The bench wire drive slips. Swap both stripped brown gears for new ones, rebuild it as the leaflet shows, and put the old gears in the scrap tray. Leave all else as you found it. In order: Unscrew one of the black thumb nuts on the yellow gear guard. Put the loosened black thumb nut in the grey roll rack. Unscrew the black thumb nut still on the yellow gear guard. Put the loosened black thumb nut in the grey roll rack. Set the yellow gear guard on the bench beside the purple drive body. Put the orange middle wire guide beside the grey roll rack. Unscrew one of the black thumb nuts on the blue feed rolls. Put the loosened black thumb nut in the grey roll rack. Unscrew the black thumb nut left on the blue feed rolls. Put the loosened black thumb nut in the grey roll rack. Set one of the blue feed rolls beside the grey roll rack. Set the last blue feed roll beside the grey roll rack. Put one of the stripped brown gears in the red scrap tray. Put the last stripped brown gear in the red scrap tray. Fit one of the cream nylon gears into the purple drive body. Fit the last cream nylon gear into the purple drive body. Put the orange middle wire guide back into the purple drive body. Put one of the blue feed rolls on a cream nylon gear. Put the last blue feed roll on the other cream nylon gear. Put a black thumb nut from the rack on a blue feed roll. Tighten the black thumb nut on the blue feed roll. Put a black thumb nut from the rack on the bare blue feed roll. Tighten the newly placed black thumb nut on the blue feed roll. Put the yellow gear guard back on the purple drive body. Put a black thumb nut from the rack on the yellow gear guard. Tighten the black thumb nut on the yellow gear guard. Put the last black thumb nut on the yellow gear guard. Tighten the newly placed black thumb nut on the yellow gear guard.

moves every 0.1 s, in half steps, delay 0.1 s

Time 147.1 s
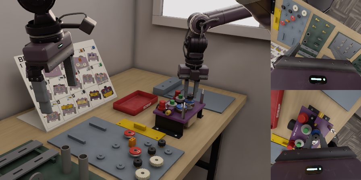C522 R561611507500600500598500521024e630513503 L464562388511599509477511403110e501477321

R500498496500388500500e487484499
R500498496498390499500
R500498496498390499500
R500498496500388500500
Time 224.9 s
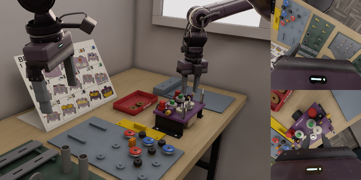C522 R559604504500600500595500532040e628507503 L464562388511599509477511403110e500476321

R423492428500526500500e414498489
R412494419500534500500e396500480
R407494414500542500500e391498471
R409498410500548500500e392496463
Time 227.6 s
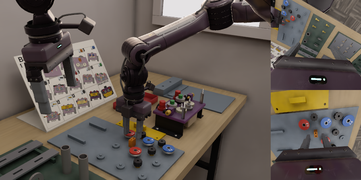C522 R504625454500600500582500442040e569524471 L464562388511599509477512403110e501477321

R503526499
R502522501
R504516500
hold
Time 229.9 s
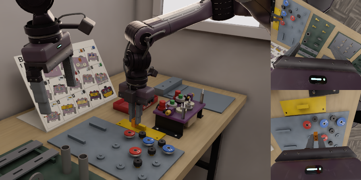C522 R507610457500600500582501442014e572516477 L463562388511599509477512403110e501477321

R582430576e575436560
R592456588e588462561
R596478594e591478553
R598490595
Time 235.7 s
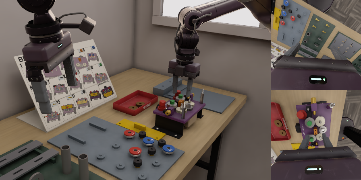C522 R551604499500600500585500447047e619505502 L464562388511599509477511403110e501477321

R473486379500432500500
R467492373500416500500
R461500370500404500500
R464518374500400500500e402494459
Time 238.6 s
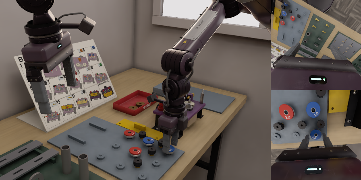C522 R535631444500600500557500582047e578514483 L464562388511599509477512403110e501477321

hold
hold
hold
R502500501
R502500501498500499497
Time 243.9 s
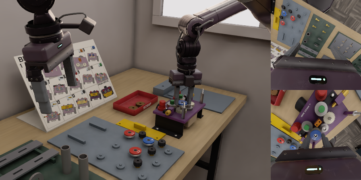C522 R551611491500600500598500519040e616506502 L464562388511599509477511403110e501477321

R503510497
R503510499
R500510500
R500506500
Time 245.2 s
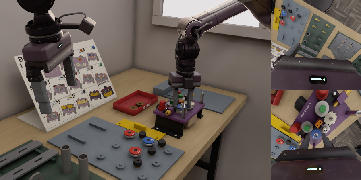C522 R551612491500600500598500519044e615507502 L464562388511599509477511403110e501477321

R504478500
hold
hold
hold
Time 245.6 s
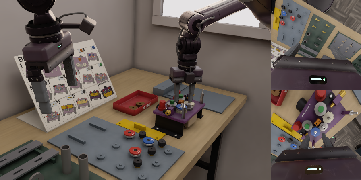C522 R551608491500600500598500519044e617505502 L464562388511599509477511403110e501477321

R500482496500498500503
R496468490500496500500
R480466475500488500500
R463474453500480500500e449480486
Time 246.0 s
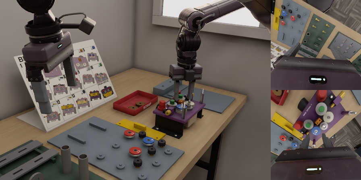C522 R551605490500600500598500521047e617504502 L464562388511599509477511403110e501477321

R441486431500470500500
R428498415500462500500
R423508407500456500500
R425516408500454500500
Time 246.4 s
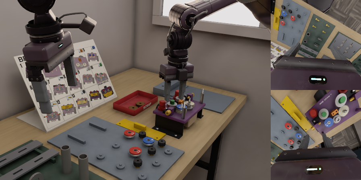C522 R538601476500600500591500542047e602501497 L464562388511599509477511403110e501477322

R435534420500454500500
R446556440499456502500e423524450
R463576464499464502500
R477586482499472502500
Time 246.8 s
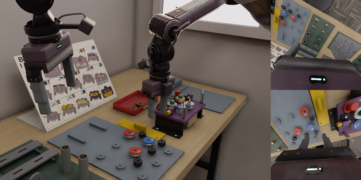C522 R522612457501600500568500573047e579507484 L463562388511599509477512403110e501477321

R491572494499480502500
R502548501501488503500
R504526500
R504514500
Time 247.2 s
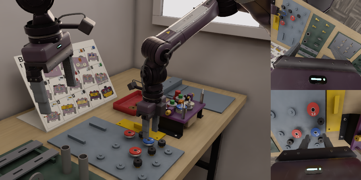C522 R519625456501600500558500582047e576513481 L463562388511599509477511403110e501477321

R502506501
R502502501
hold
hold
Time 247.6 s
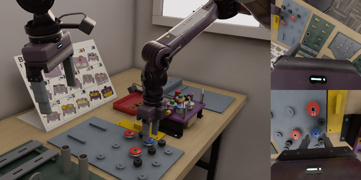C522 R519627455500600500558500582047e575515481 L464562388511599509477512403110e501477321

hold
hold
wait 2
R506500502
hold
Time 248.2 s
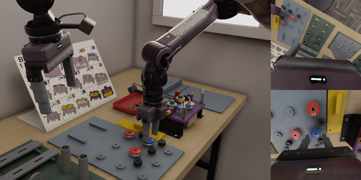C522 R519627455500600500558500582047e575515481 L464562388511599509477512403110e501477321

hold
hold
R501510498
R500522496
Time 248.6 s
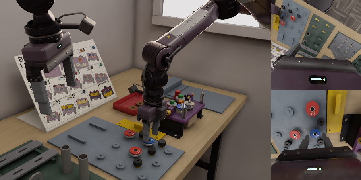C522 R519629456500600500558500582047e575516480 L464562388511599509477512403110e501477321

R501518496
R502508501
hold
hold
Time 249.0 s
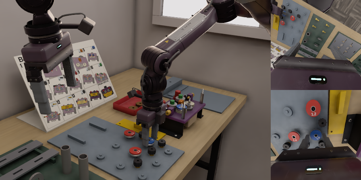C522 R519631455500600500558500582047e575517480 L463562388511599509477512403110e501477321

hold
R504498500500500500497
R503498499500500500497
R502498501
hold
R504498501500500500497
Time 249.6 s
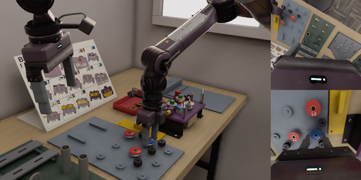C522 R519631455500600500558500582044e575517480 L464562388511599509477512403110e501477321

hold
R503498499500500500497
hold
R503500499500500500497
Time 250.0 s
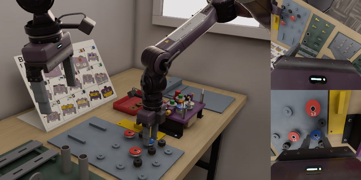C522 R519631455500600500558500582040e575517479 L464562388511599509477512403110e501477321

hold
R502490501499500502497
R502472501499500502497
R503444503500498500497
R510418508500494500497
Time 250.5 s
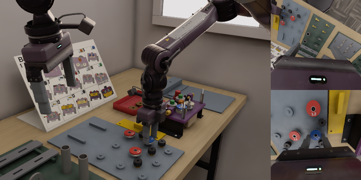C522 R519629455500600500558500582040e575516480 L463562388511599509477512403110e501477321

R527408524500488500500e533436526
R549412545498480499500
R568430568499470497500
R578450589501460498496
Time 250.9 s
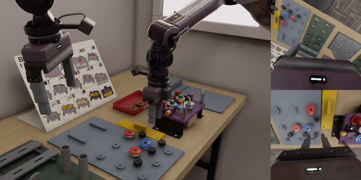C522 R524610460499600500550500587037e584502487 L463562387511599509477512403110e501477321

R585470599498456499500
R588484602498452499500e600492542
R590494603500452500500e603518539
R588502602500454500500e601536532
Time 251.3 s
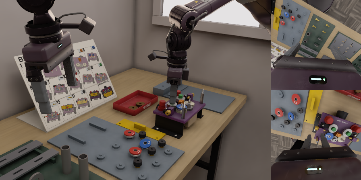C522 R542602482500600499518501598033e606496497 L464562388511599509477512403110e501477321

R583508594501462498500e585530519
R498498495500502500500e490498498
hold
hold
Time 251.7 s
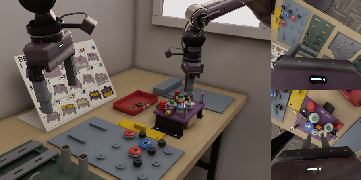C522 R554603496499600499499501600033e620500502 L465562389511599509477511403110e501477321

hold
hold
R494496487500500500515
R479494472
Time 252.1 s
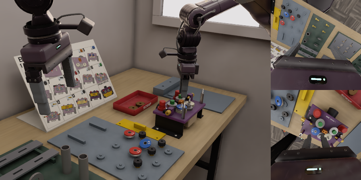C522 R551602492500600499502501600033e617499501 L464562388511599509477512403110e501477321

R462490455503494499500
R448486441505484498500
R445488437509464495500
R447496438510446491500
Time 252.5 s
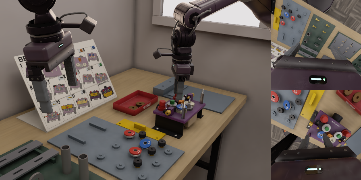C522 R543600484501600501496499600048e608498499 L464562388511599509477511403110e501477322

R450504437512436487500
R454510438513432484500e392492431
R454518443511432483500e394496419
R452524447510432480500
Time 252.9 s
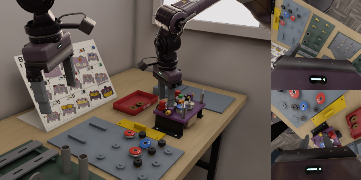C522 R531601470508599512450494587048e586496487 L464562388511599509477511403110e501477321

R457528446509432478500
R459532447507434477500
R465542454505438476500
R470550462504446478500e448554410
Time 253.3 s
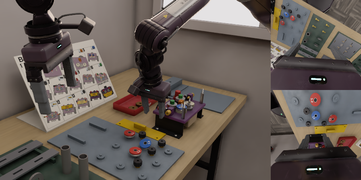C522 R521608458515596524413501550048e566498466 L463562388511599509477512403110e501477321

R480560475501464486500e466570439
R489564489500484494500e483574463
R498552499e493558480
R501534503e497542490
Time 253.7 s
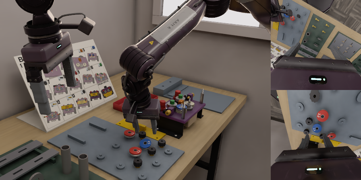C522 R515621452519593531404512523048e558512452 L463562387511599509477512403110e501477321

R503518503
R504508501
R504500500500498500500
R504498500
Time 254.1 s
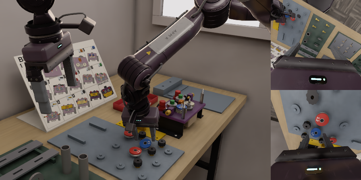C522 R515626452519593531403512523048e558517451 L464562388511599509477512403110e501477321

hold
hold
R505506504
R507514505e503520499
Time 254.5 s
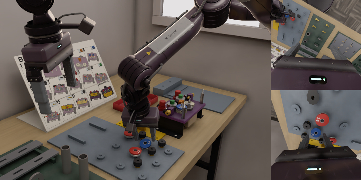C522 R515627452519593531403512522048e558517451 L464562388511599509477512403110e501477321

R507516505e504528501
R504514506e504524500
R505508504
R506504502
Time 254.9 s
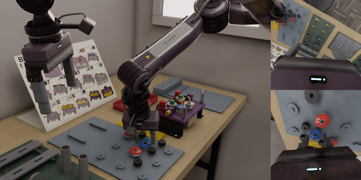C522 R515630453519593531403512522048e558521452 L464562388511599509477512403110e501477321

hold
hold
hold
R504498500499502502497
R504498500499502502497
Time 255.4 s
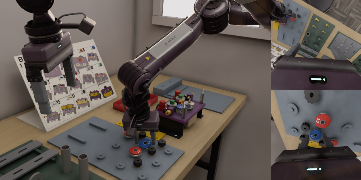C522 R516631453519593531403512523048e559522452 L464562388511599509477512403110e501477321

hold
hold
R504498500500498500497
hold
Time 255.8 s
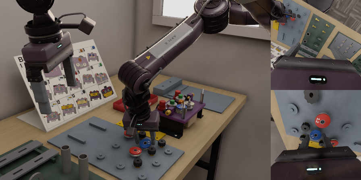C522 R516631453519593531403512523042e559522453 L464562388511599509477512403110e501477321

R504498501502500501497
hold
R503498499500500500497
hold
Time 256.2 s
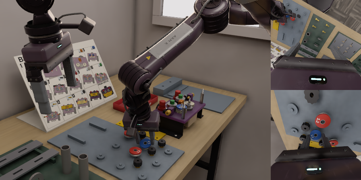C522 R516631453518593532403511523039e559521453 L464562388511599509477512403110e501477321

R504498501500500500497
R504498501500500500497
R504490501500500500497
R506474500500500500497
R507448503499502502497
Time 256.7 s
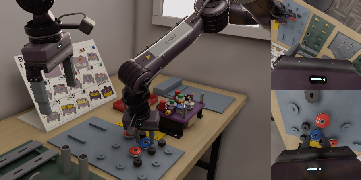C522 R515629453518593531403512523038e559521452 L463562388511599509477512403110e501477321

R507420509499506502497
R517404522500512506497e520424542
R536402538498522510497e539414565
R557414557497534514497e561424585
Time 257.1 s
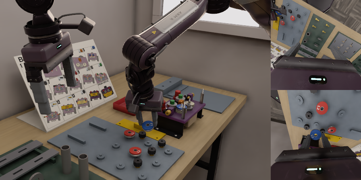C522 R518612457517594530405508529038e561508460 L463562388511599509477512403110e501477321

R573438576494544519497e584432596
R584462587491554522497e606456602
R588480591489564522497
R587492589489568522497
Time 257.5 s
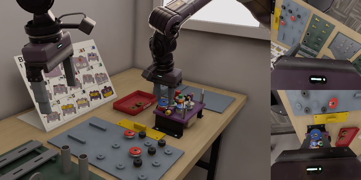C522 R534599474511597519421497562038e581493482 L464562388511599509477512403110e501477321

R584496585488566519500
R582498586487562516500
R580500590488556513500
R572506583492544510500
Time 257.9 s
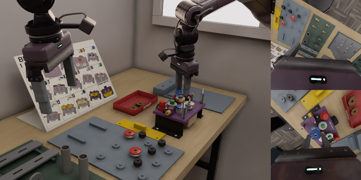C522 R554599496503600505466497594038e618497501 L464562388511599509477512403110e501477321

R559516567493534506500
R541526542495522502500e540534507
R519534518497510501500e515536506
R507530505500504500500
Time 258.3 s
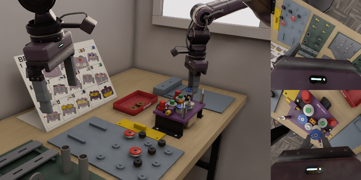C522 R563604507500600500483500599038e630502502 L464562388511599509477511403110e501477321

R500518500
R499506497
R501502496
R503500497499500502500
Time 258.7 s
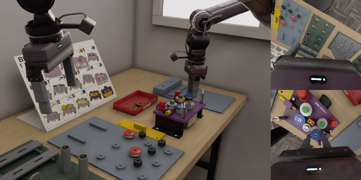C522 R563608507501600500484500599038e630505503 L464562388511599509477511403110e501477321

hold
hold
R501498498
hold
hold
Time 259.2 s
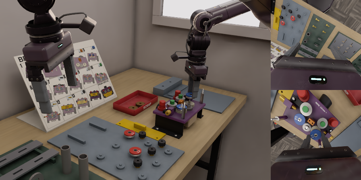C522 R563608507500600500484500599038e630505503 L464562388511599509477511403110e501477321

hold
R500498496
hold
hold
hold
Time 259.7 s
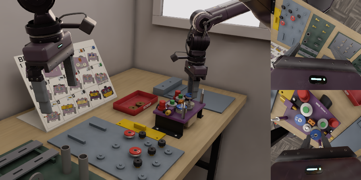C522 R563608507500600500484500599038e630505503 L464562388511599509477511403110e501477321

R501500498
R501506498
R501508498
R501508498
R501508498
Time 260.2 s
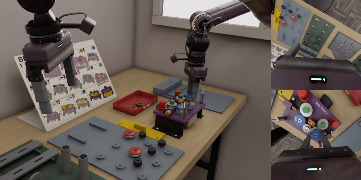C522 R563610507500600500484500599038e629506503 L464562388511599509477511403110e501477321

R501508498
R501508498
R503508499
R503508499
